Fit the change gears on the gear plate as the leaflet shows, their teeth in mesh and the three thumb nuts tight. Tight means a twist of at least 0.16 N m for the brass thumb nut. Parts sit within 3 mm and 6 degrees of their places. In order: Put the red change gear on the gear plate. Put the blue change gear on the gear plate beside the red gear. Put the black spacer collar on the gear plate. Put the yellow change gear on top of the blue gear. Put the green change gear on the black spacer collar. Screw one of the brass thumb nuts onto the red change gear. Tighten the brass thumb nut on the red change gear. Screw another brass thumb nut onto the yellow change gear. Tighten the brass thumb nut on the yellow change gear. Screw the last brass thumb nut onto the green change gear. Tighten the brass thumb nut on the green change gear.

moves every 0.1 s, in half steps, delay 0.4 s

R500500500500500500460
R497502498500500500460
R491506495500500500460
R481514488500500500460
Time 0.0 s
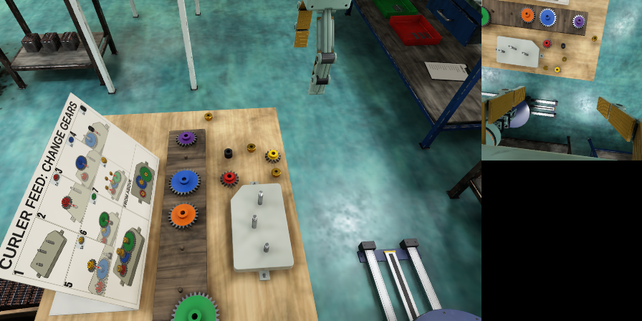C551 R540607410502600499497501600176e618472337

R471524482500500500460
R461532475500500500460
R452538470500500500460
R446542465500500500460
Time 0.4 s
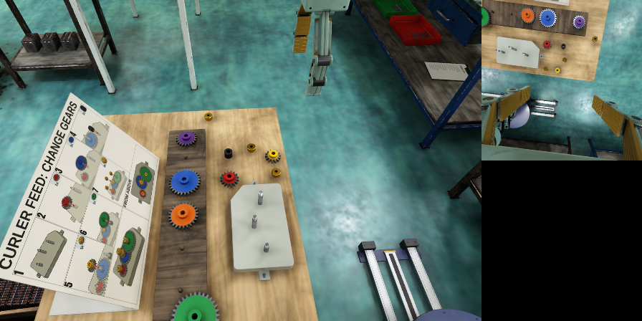C551 R539607409502600499497501600157e618472337

R442548464502500501460
R436550462500500503464
R434552458
R431554458
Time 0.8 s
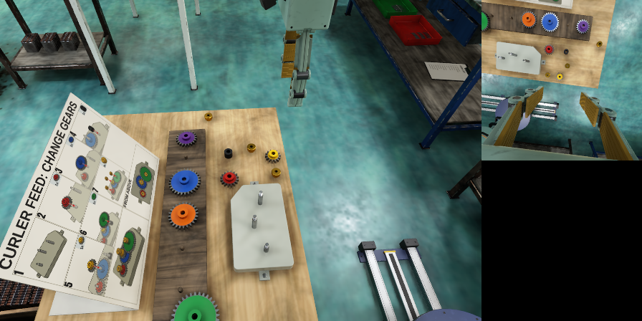C551 R529615404502600498497502600092e611476336

R433556455
R434552458
R435552459
R440548463
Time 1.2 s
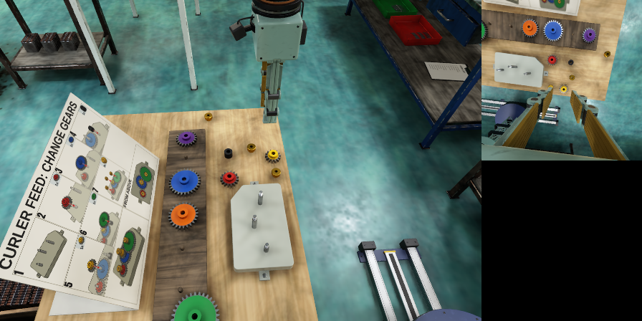C551 R517624396502600498497502600049e600484335

R446544465
R452536470
R459530475
R470524479
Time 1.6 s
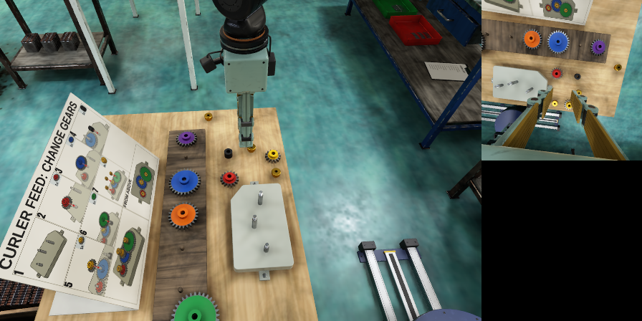C551 R503636387503600498497502600049e589493333

R481514488
R489506494
hold
hold
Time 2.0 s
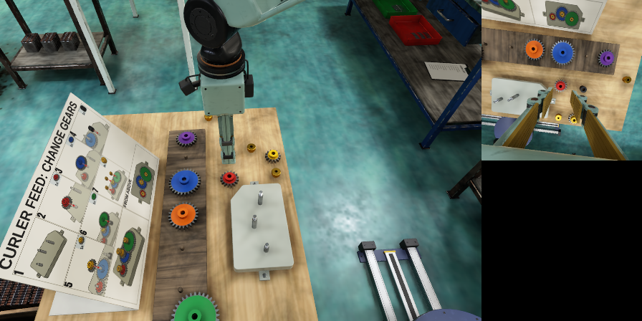C551 R491645380503600498497502600049e580501330

hold
R500502500500500500493
R500510500
R500522500
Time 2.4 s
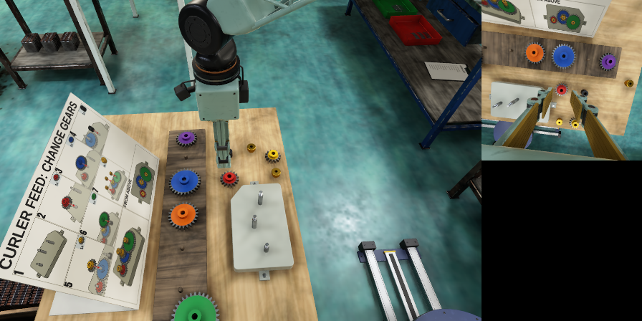C551 R489646379502600498497502600049e579503330

R503538500
R504552501
R506560502
R505564504
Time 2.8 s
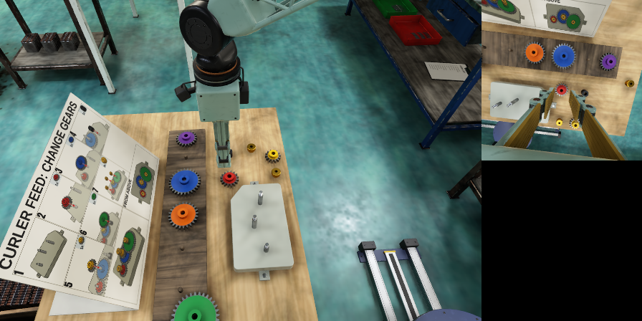C551 R489647379502600498497502600042e579503330

R506562502
R506554499
R506542499
R503528500
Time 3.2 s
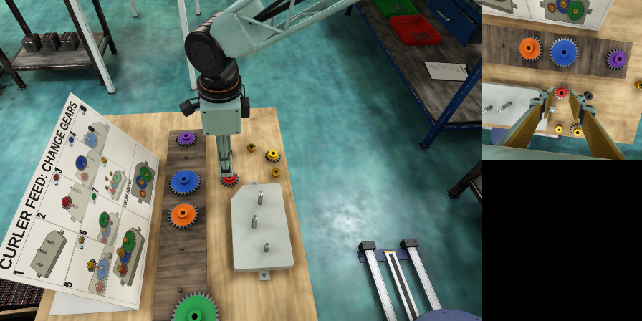C551 R490659379502600498497502600042e576508332

R500512500
R500506500
hold
hold
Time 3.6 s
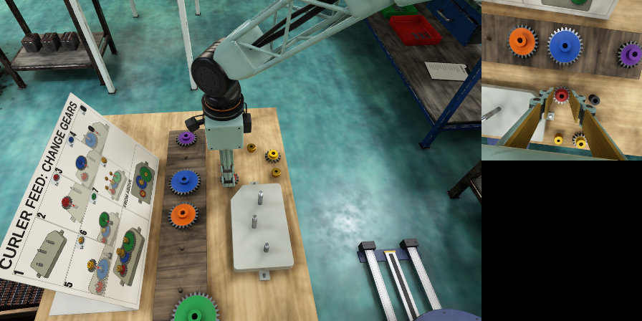C551 R491670379502600498497502600042e573514334

R500506500500500500490
R500506500500500500490
R500506500500500500490
R500506500500500500490
R500504500500500500485
hold
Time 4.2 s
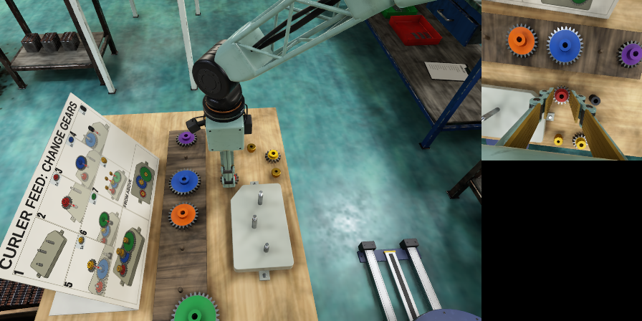C551 R491670379502600499497502600042e573514334

R500504500
hold
hold
hold
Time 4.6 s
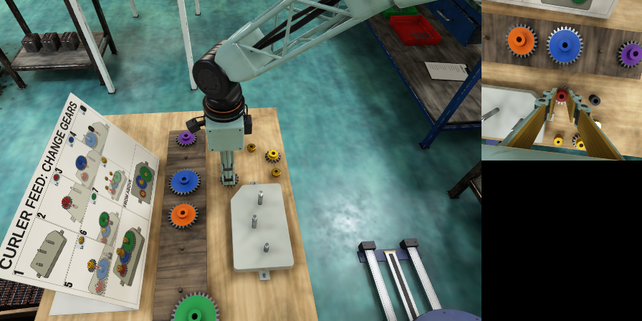C551 R491670379502600499497501600026e573514334

R500500500
R500494500
R500484500
R500474500
R500466500
R500460500
R500454500
R500448500
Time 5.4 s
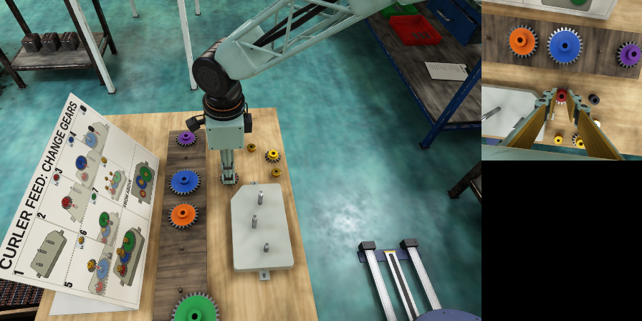C551 R491669379502600499497501600025e573513334

R500442500
R504440495
R508444481
R514452463
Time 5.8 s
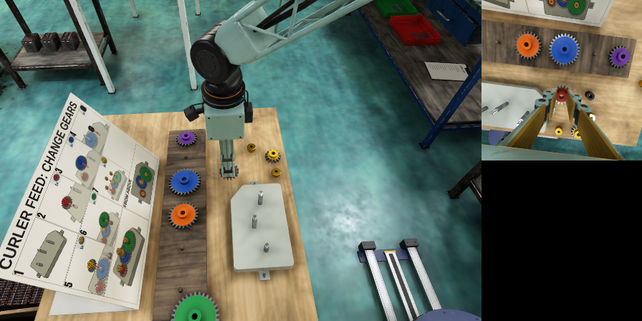C551 R491660379501600499497501600025e576508332

R522472446
R530488437
R530498432
R530498432
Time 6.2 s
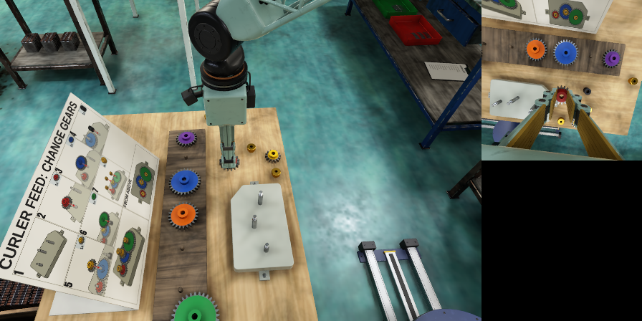C551 R492647377501600499497501600025e580501329

R530498430
R530500430
R529498431
R528498433
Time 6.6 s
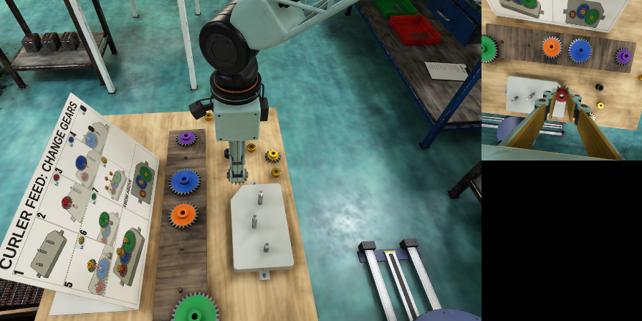C551 R498645363501600500497500600025e584491321

R526498434
R527500437
R526498441
R526498444
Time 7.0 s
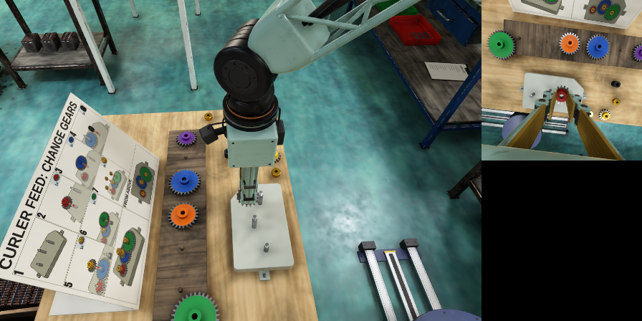C551 R504645349501600500497500600025e587484313

R522504449
R520510455
R516520467
R510528477
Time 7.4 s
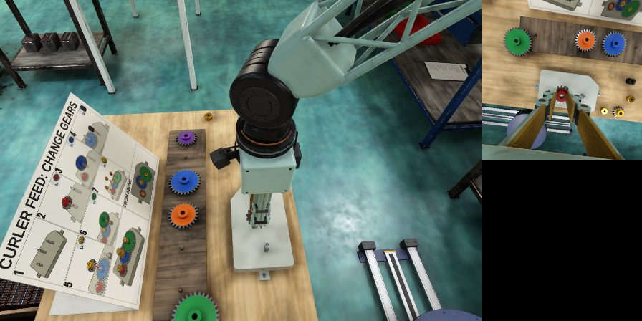C551 R510645334501600499497501600025e590478305

R504532488
R502526494
R501518498
R500510500
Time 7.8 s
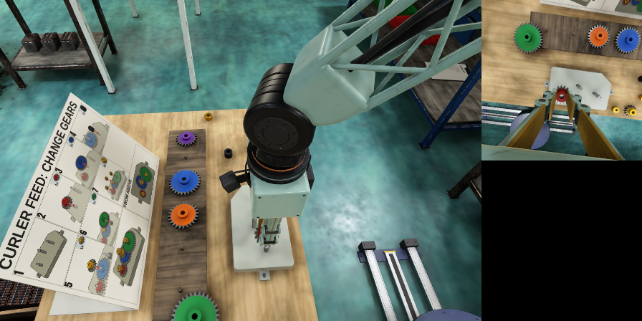C551 R514647326501600499497501600025e590476300

R500504500
hold
hold
R502502501
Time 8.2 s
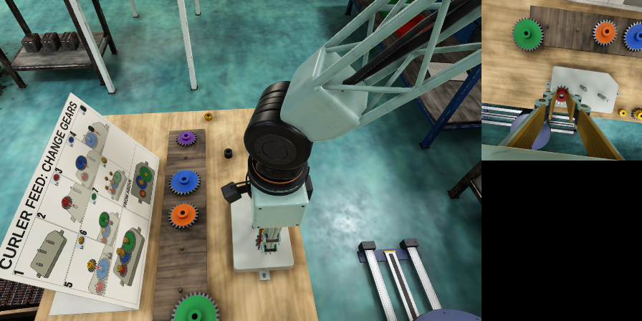C551 R514653324502600499497502600025e588479300

R500504503
R500504503
R500506500
R500508500
R500508500
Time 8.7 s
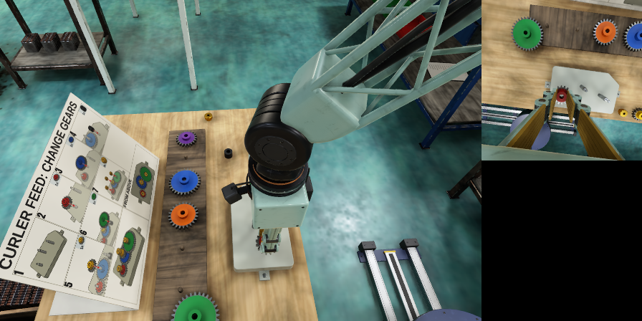C551 R514654324502600499497502600025e587479301

R500510500
R500512500
R500512500
R500508500
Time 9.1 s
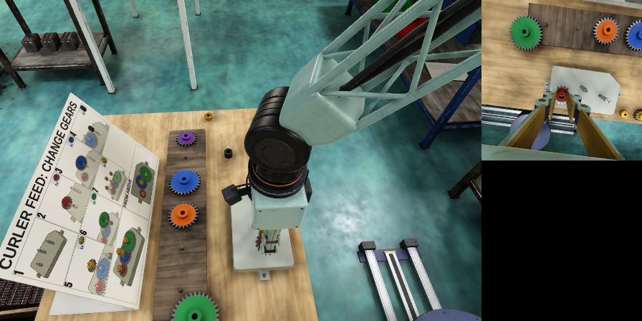C551 R514656325502600498497502600025e586480301

R500504500
hold
hold
hold
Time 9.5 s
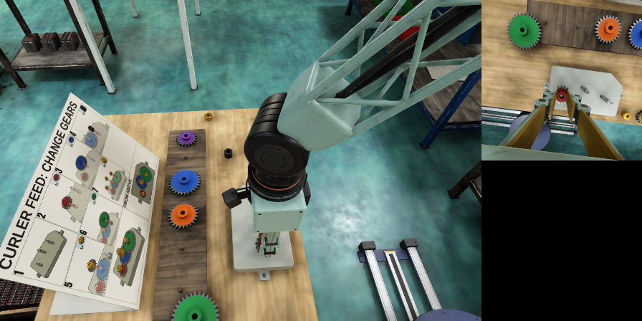C551 R514658325502600498497502600025e585482302

R500502500
hold
R500504500
R500504500
R500508500
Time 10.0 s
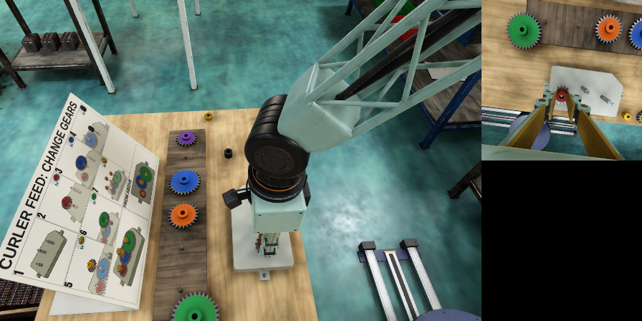C551 R514659325502600499497502600025e585482302

R501510498
R500512500
R500514500
R502512501
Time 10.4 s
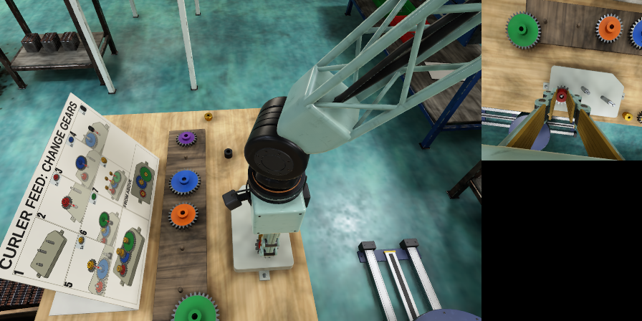C551 R514660325502600498497502600025e584483302

R503510500
R501506498
R500506500
hold
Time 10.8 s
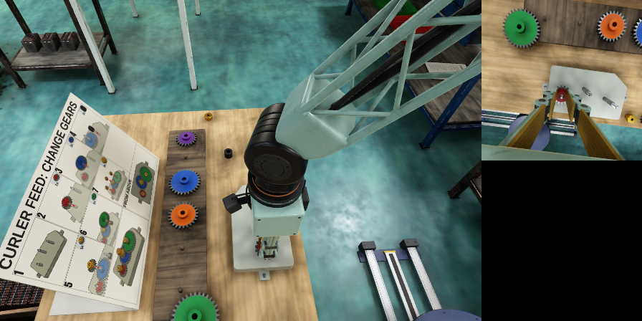C551 R514663325502600498497502600025e583484302

hold
R500500500500500500516
hold
hold
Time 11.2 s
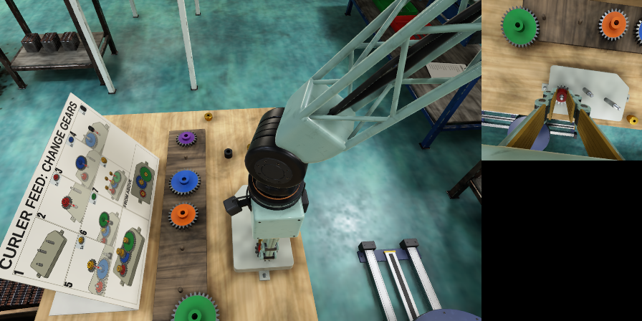C551 R514664325502600499497502600025e582485303

R500502500
hold
hold
R500498500
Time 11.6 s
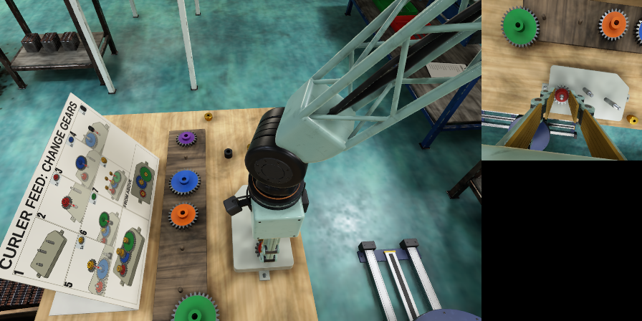C551 R514664325502600499497502600042e582485303

R500494500
R500486500
R500478500
R500468500
R500464500
R498460503
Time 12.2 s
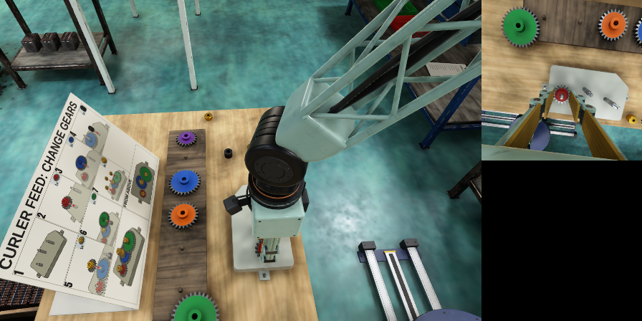C551 R514663325502600498497502600042e582485303

R493458509
R482462519
R466472530
R456488539
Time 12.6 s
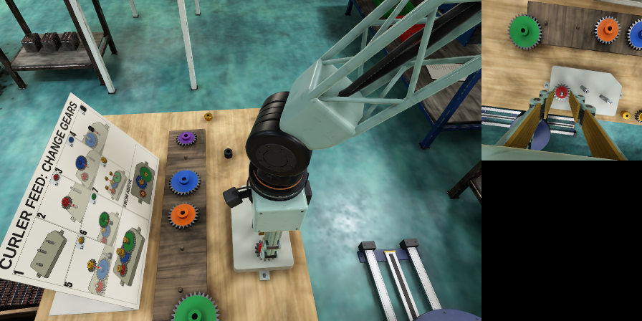C551 R514657325501600499497501600042e586481301

R451498546
R447502548
R447500548
R445502551
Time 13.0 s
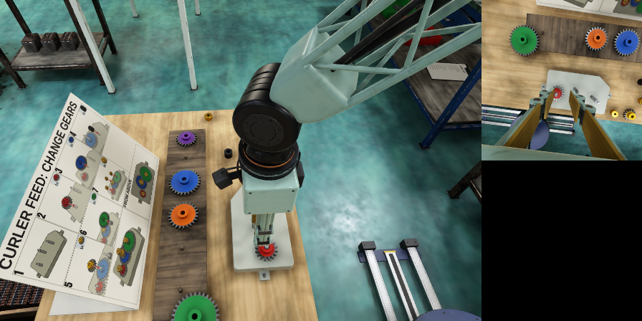C551 R509649330502600498497502600042e588479302

R442502551
R441502553
R442502554
R442502554
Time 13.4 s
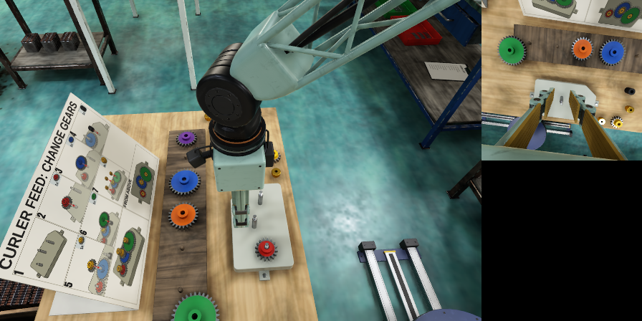C551 R500649339503600498497502600042e582487308

R442502554
R442502554
R444502552
R445502551
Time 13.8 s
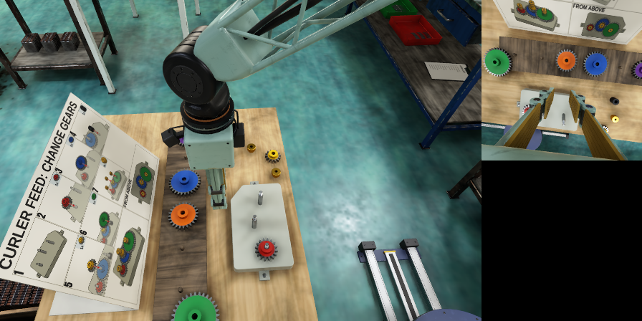C551 R487649350503600498497503600042e576497314

R447504548
R447508548
R450512544
R462526536
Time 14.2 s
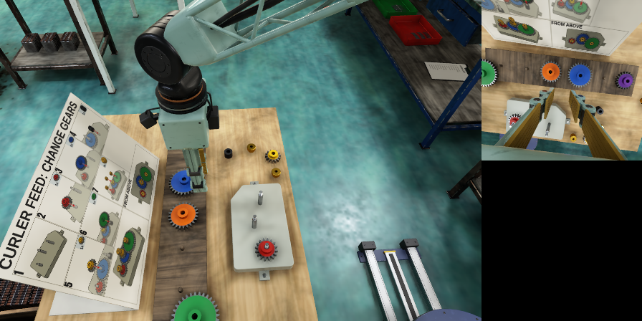C551 R475649362503600497497503600042e570509321

R474544523
R487552510
R495550503
R500544500
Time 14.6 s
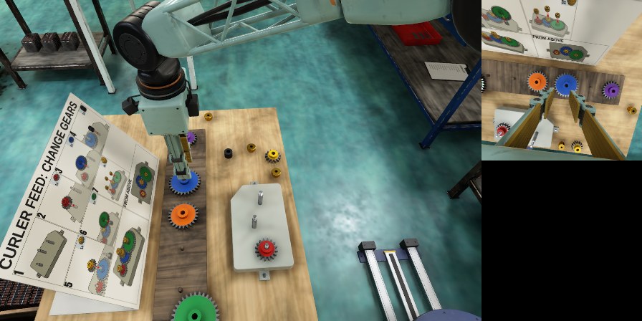C551 R463650373503600497497503600042e563523326

R500538497
R498532499
R500526500
R500518500
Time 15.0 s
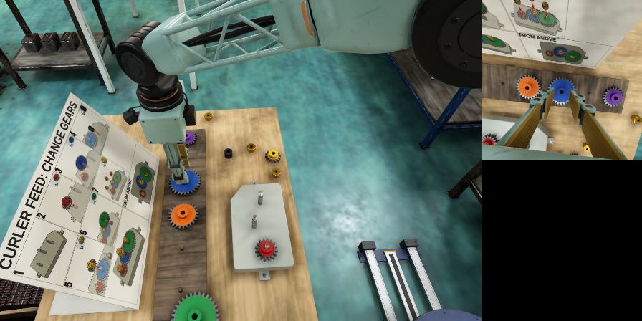C551 R461661375503600498497502600042e560533329

R500510500
hold
hold
hold
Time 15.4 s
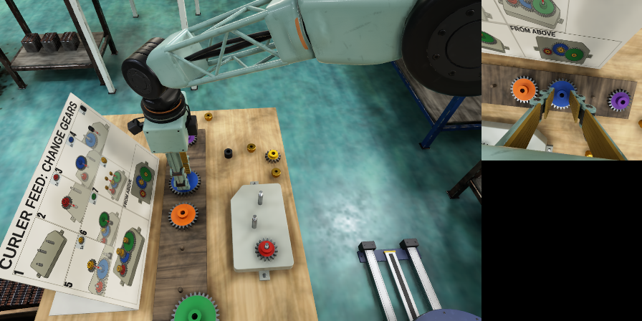C551 R461667375502600498497502600042e559536329

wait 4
R500504500500500500490
R500504500500500500490
R500504500500500500490
R500504500500500500484
hold
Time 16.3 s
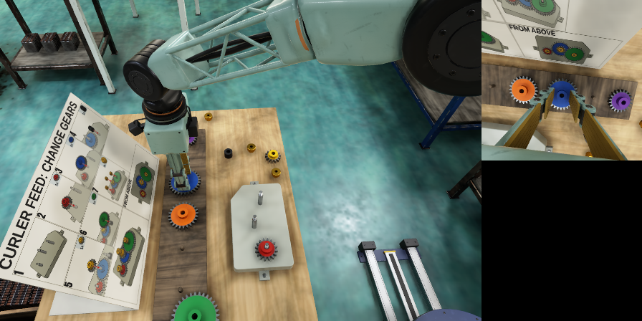C551 R461668375502600499497502600042e559536329

hold
hold
hold
hold
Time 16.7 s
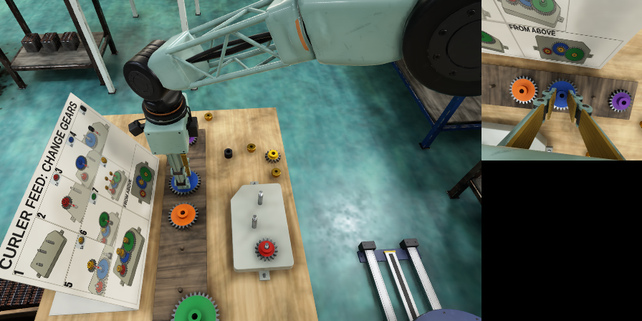C551 R461668375502600499497502600026e559536329

R500502500500500500490
hold
hold
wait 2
R500500500
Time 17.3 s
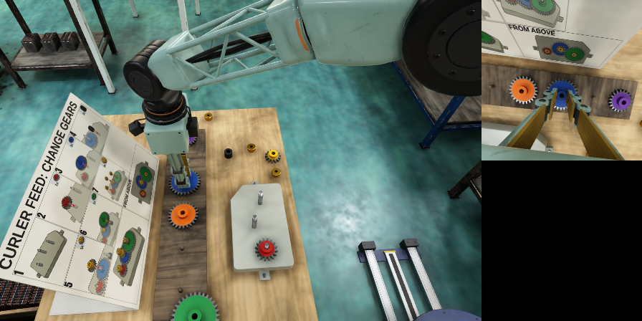C551 R461668375502600499497502600025e559536329

R500494500
R498486499
R498478499
R500468500
R502462501
R502456501
R499452502
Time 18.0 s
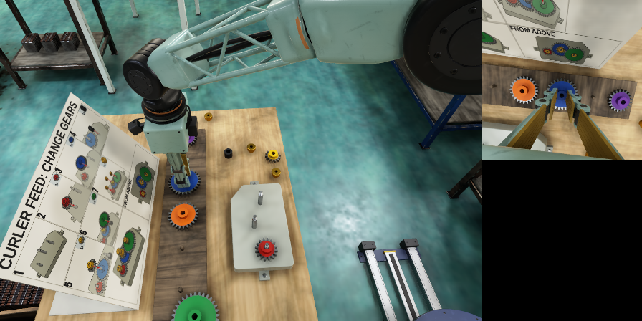C551 R460667375502600499497502600024e559535329

R498448499
R502448497
R511448493
R521448486
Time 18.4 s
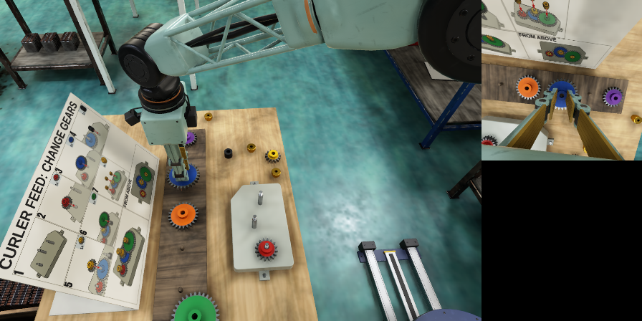C551 R461659375501600499497501600024e560531329

R534460476
R545476469498498499500
R551488464
R554492461500498497500
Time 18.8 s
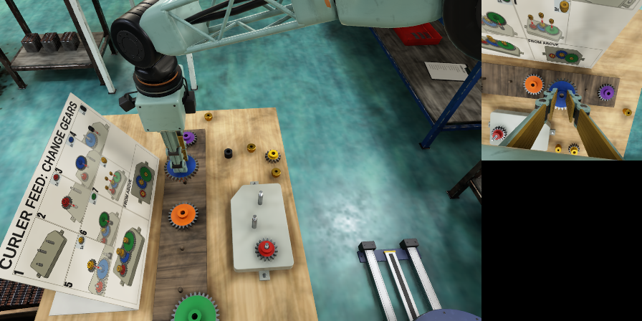C551 R461649375501600499497501600024e563525327

R555496459
R554496461498498496500
R555496462
R554496461498498496500
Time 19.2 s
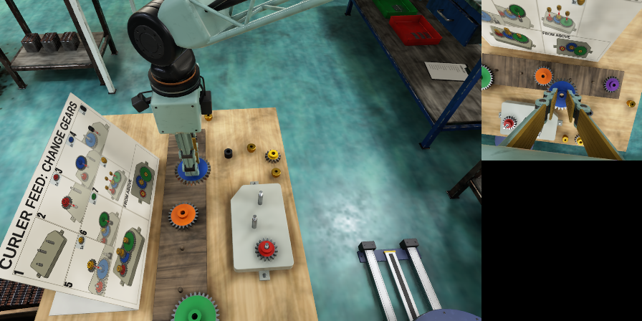C551 R472644367500600499496501600024e569511323

R554496461
R551496461
R550498463498498496500
R547498466
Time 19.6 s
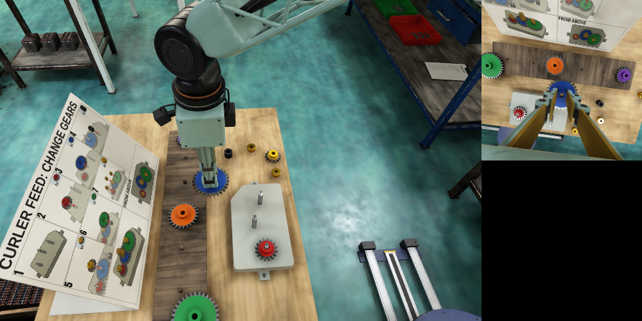C551 R483644359501600499495501600024e576499318

R546496470
R544494471498498499500
R539496473
R535496474
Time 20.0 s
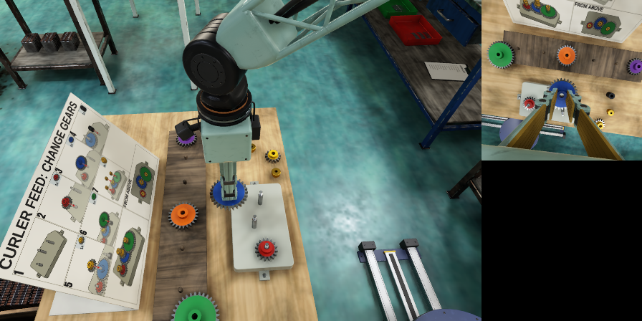C551 R494644350501600499493501600024e582490313

R530502478
R525508481
R516514490
R509516495
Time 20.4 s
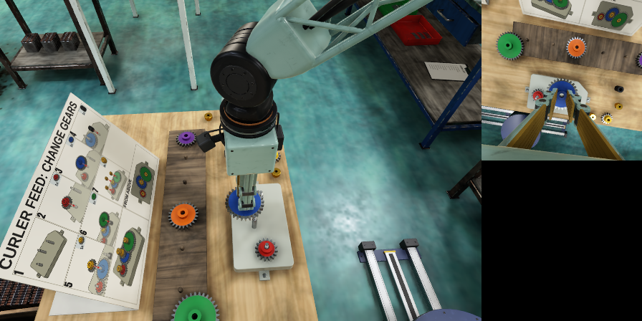C551 R503644344500600499492501600024e587483310

R504514498
R501508498
hold
hold
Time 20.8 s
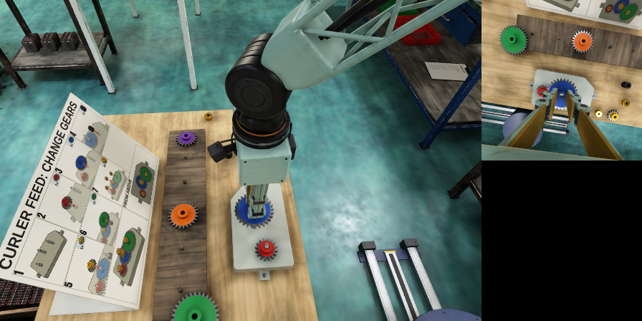C551 R508646341501600499492501600024e589481308

hold
hold
hold
hold
hold
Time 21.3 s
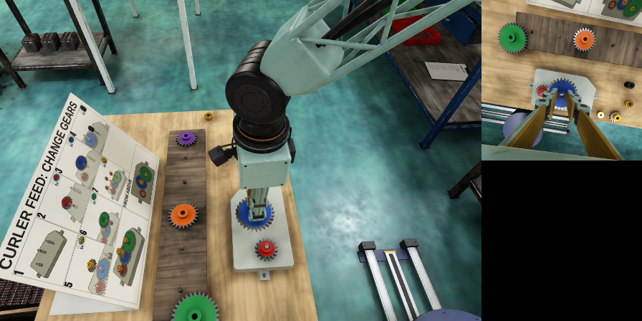C551 R508648340501600499492501600024e588482308

hold
R501500498
R500504497
R500508497
R498508499
R500510500
R500512500
R501512498
R501508498
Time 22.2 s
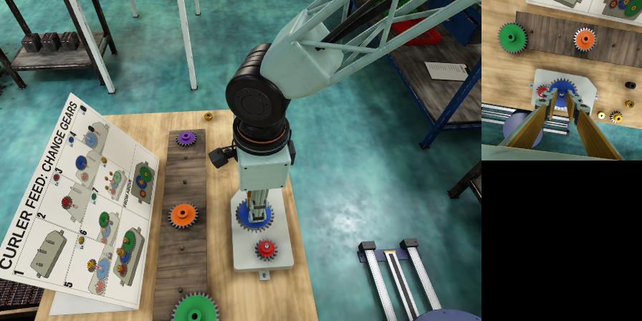C551 R508650340502600499492501600024e587482308

hold
hold
hold
hold
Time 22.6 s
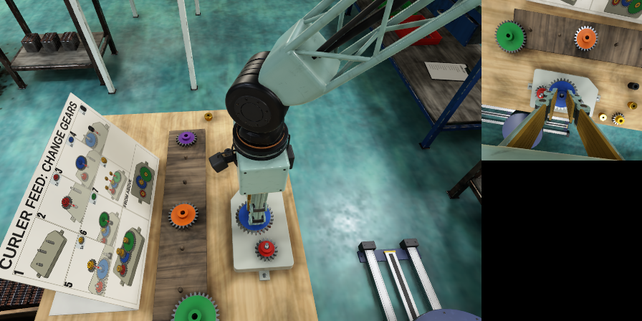C551 R508653340502600499492502600024e586484309

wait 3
R502498501
hold
R500498500500502500500
R500498500500506500500
R500498500500510500500
R500500500500514500500
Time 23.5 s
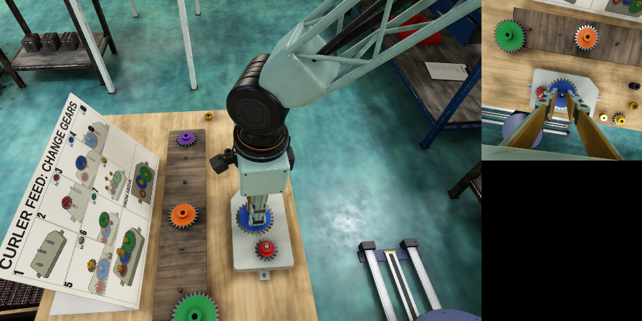C551 R508653340501600499492501600024e585484309

R500502500500514500500
R500504500500508500500
R500502500
R500504500
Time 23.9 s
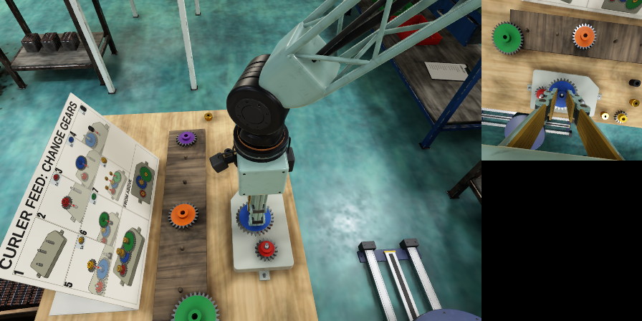C551 R508653340501600499498501600024e585484309

R502506501
R500508500
R500510500
R500514500
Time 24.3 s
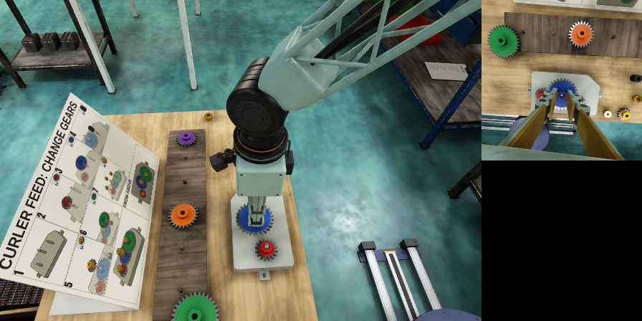C551 R508655340501600498503501600024e585485309

R500516500
R500514500
R500510500
R502506501
